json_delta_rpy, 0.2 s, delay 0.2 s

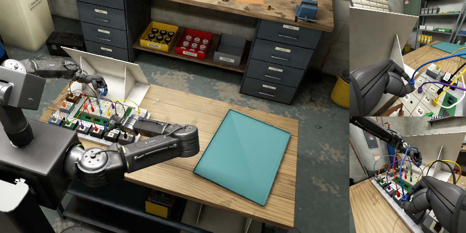R 423 -45 125, -29 61 -74, 91 42 0, 1, tips 13 30 104, 13 49 106, 6 38 53, -9 36 47, -18 35 43. L 636 72 120, -31 -59 -74, -88 47 0, 1, tips 13 -30 104, 14 -50 105, 6 -38 53, -9 -36 47, -18 -35 43. Base. Camera -358 -559 1214, 65 17 -74, 30 -95 5

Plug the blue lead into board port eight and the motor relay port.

{"right": {"position": {"x": 3.3, "y": -0.8, "z": -3.3}, "grip": 0.00}, "left": {"position": {"x": -0.4, "y": -0.1, "z": -4.7}, "grip": 0.00}}
